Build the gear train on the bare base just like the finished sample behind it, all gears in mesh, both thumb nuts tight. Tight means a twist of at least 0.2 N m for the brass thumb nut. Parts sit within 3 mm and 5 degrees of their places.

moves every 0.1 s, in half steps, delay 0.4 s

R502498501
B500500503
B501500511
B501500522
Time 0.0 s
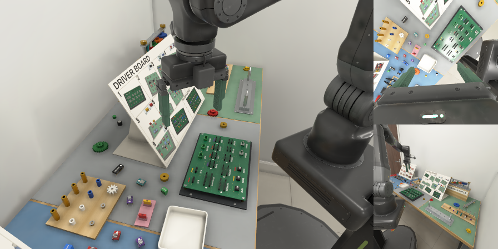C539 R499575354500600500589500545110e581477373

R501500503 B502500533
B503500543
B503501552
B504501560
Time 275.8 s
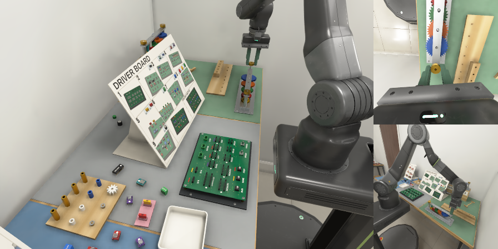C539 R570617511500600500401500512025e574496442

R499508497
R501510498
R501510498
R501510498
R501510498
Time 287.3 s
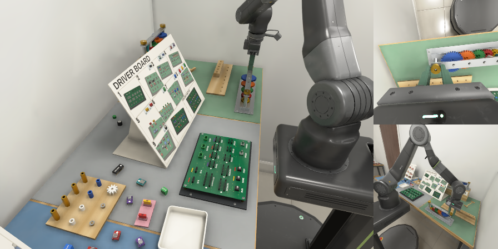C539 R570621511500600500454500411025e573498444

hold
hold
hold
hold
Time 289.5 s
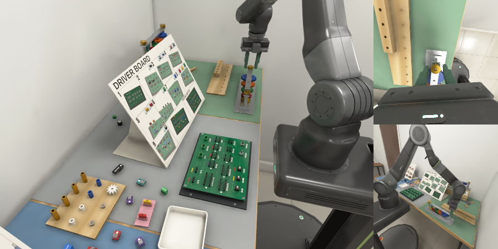C539 R570621511500600500599500513035e573498445

R501498498500396500500
R501498498500396500500
R501500498502398501500
R499500497502398501500
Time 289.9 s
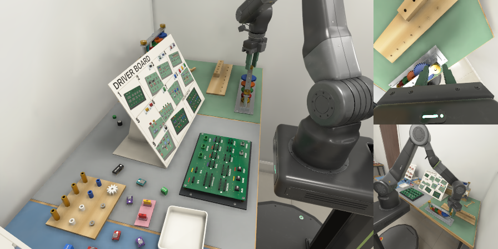C539 R570621511500600499569501572035e573498445

R501498498500396500500
R501498498500396500500
R501498498500396500500
R501498498500396500500
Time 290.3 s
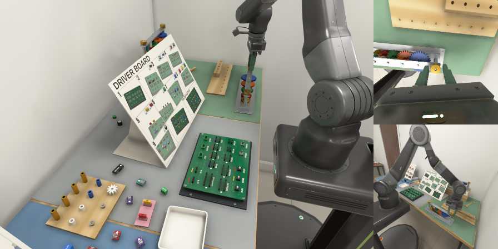C539 R570621511500600500489500599035e573498445

R499498497502396501500
R499500497502404501500
R501498498500440500500
R501498498500478500500
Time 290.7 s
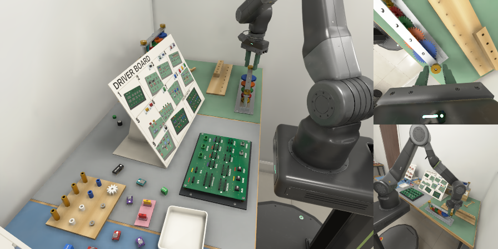C539 R570621511500600499423501563035e573498445

hold
R501500498500500500465
hold
hold
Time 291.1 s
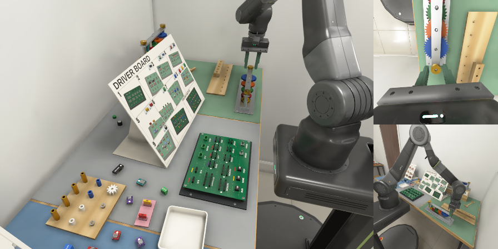C539 R570621511500600500401500513035e573498445

hold
hold
hold
R501498498501544498500
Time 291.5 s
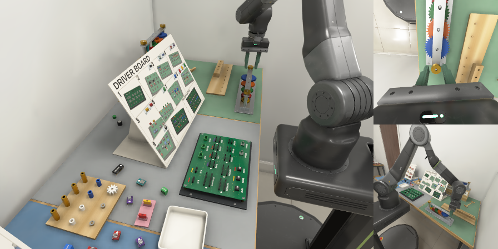C539 R570621511500600500401500512025e573498445

R501498498501586498500
R501498498500602500500
R502498496500604500500
R502498496500604500500
R501498498500604500500
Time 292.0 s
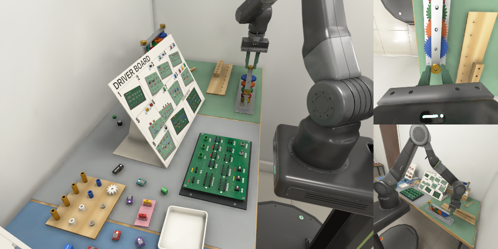C539 R570621511500600500403500524025e573498445

R501498498500604500500
R501498498500604500500
R501498498500604500500
R501498498500604500500
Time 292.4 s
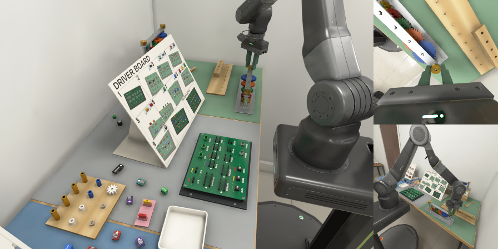C539 R570621511500600500456500590025e573498445

R501498498500604500500
R501498498500604500500
R501498498500604500500
R501498498500604500500
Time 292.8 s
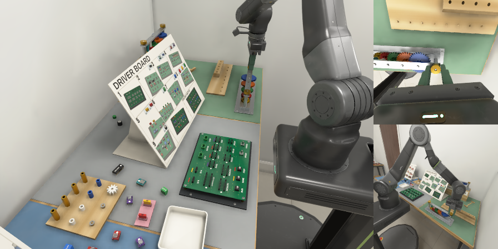C539 R570621511500600500531500595025e573498445

R501496498500604500500
R501496498500604500500
R501496498500604500500
R501496498500604500500
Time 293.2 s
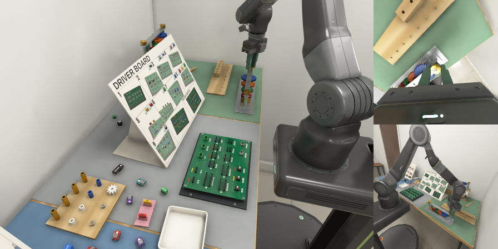C539 R570621511500600500584500554025e573498445

R501496498500604500500
R501496498500604500500
R501496498500604500500
R501496498500604500500
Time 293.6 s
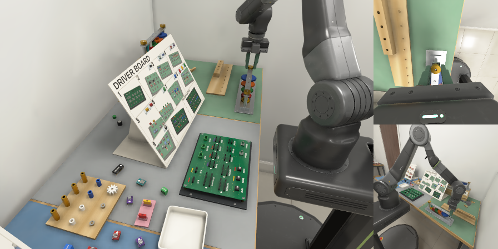C539 R570621511500600500595500470025e573498445

R501496498500604500500
R501496498500604500500
R501496498500604500500
R501496498500604500500
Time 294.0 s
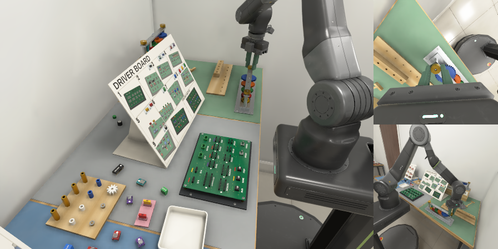C539 R570621511500600500547500412025e573498445

R501496498500604500500
R501496498500596500510
R501496498500560500500
R501496498500522500500
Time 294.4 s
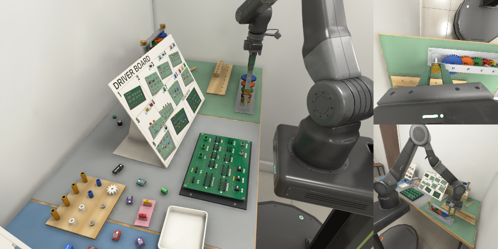C539 R570622511500600500472500404025e573498445

hold
hold
R502500496500500500500
hold
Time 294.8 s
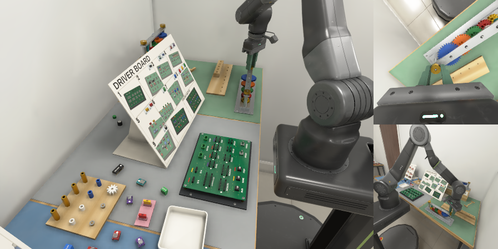C539 R570622511500600500426500432025e573498445

hold
R499498497
hold
hold
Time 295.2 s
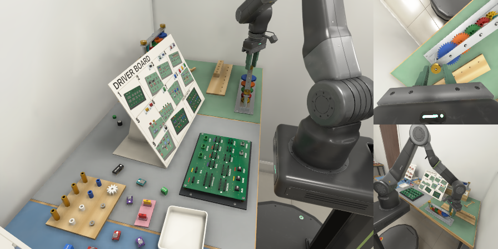C539 R570621511500600500425500434035e573498445

R501498498500458500500
R501498498500414500500
R501498498500396500500
R501498498500396500500
R499498497500396500500
R499500497500396500500
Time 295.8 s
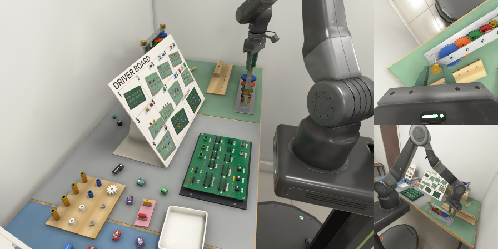C539 R570621511500600500441500420035e573498445

R501500498500396500500
R501498498500396500500
R500498500500396500500
R499498497500396500500
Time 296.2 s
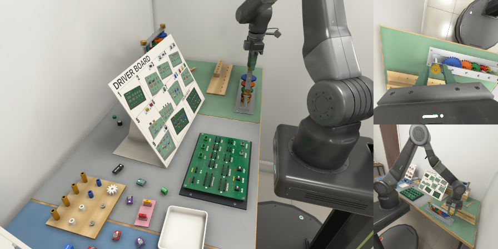C539 R570621511500600500524500403035e573498444

R499498497500396500500
R501498498500396500500
R501498498500396500500
R501500498500398500500
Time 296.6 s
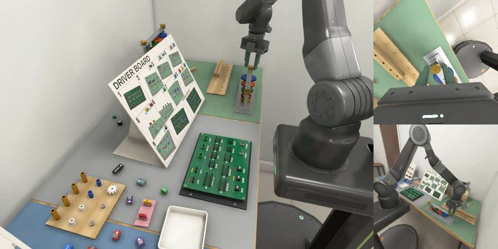C539 R570621511500600500580500440035e573498444

R501500498500398500500
R501498498500396500500
R499498497500396500500
R499498497500396500500
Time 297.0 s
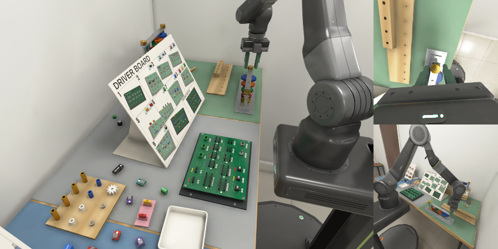C539 R570621511500600500598500522035e573498444

R501498498500396500500
R501498498500396500500
R501500498500396500500
R499500497500396500500
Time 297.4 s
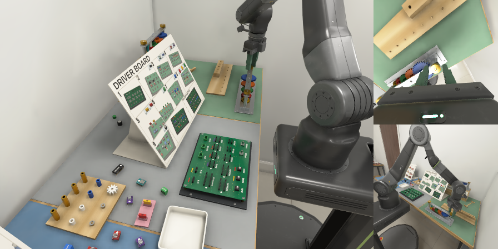C539 R570621511500600500554500584035e573498445

R501498498500396500500
R501498498500396500500
R501498498502396501500
R499500497502396501500
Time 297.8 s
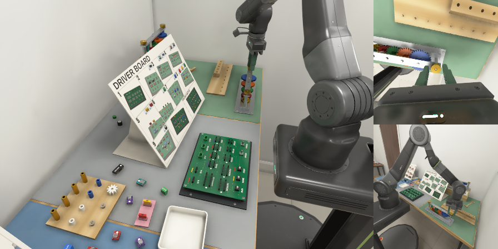C539 R570621511500600499480501598035e573498445

R499498497500396500500
R500498500500404500500
R500498500500440500500
R501500498500478500500
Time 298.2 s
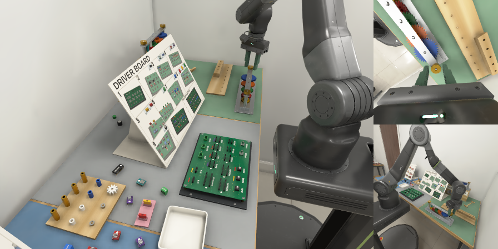C539 R570621511500600500417500555035e573498445

hold
R501498498500500500465
hold
hold
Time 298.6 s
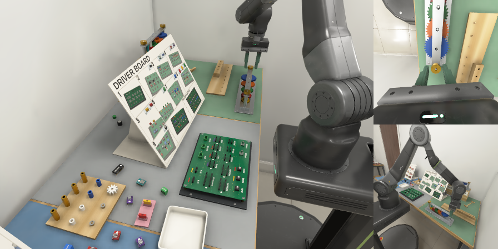C539 R570621511500600500401500512035e573498445

hold
hold
hold
hold
hold
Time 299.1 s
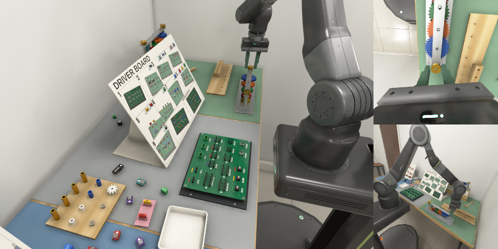C539 R570621511500600499401500512025e573498445

R502498496502544501500
R502500496500586500500
R502500496500604500500
R502500496500604500500
R502500496500604500500
R501500498500604500500
